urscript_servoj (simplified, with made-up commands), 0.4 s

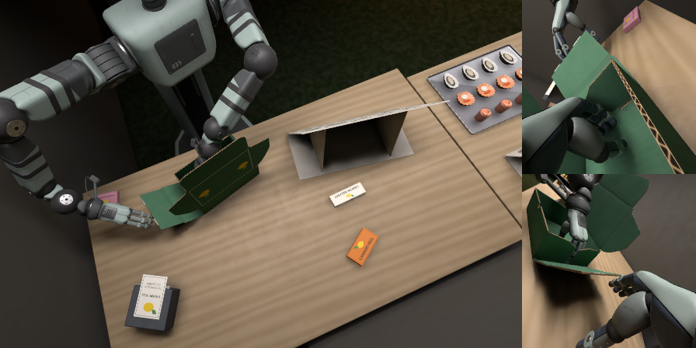R joints 141 50 -48 103 -60 -22 -74, 377 -420 861, 13 27 -96, 81 52 25, 81, tips 12 -11 103, 18 89 104, 3 90 105, -11 90 102. L joints 93 -12 63 80 28 3 -72, 401 -215 795, 0 0 -100, -23 97 0, 24, tips 13 -22 104, 18 -58 105, 4 -59 105, -11 -59 102. Torso joints 691. Base. Camera 818 -199 1732, -32 18 -93, 63 78 -6
right: servoj([2.4614, 0.8671, -0.8371, 1.7995, -1.0443, -0.3785, -1.2890])
right: rq_move(0)
right: set_thumb([0.012, -0.011, 0.103])
right: set_index([0.018, 0.089, 0.104])
right: set_middle([0.003, 0.090, 0.105])
right: set_ring([-0.011, 0.090, 0.102])
left: servoj([1.6256, -0.2136, 1.1021, 1.3913, 0.4886, 0.0580, -1.2611])
left: rq_move(179)
left: set_thumb([0.013, -0.022, 0.104])
left: set_index([0.018, -0.058, 0.105])
left: set_middle([0.004, -0.059, 0.105])
left: set_ring([-0.011, -0.059, 0.102])
set_torso([0.691])
set_base([0.000, 0.000, 0.0000])

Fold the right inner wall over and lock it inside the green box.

right: servoj([2.4610, 0.8686, -0.8364, 1.7959, -1.0441, -0.3810, -1.2861])
right: set_thumb([0.012, -0.011, 0.104])
right: set_index([0.018, 0.088, 0.104])
left: servoj([1.6187, -0.2216, 1.0956, 1.3798, 0.4904, 0.0549, -1.2641])
left: rq_move(155)
left: set_thumb([0.012, -0.018, 0.104])
left: set_index([0.017, -0.063, 0.105])
left: set_middle([0.004, -0.061, 0.106])
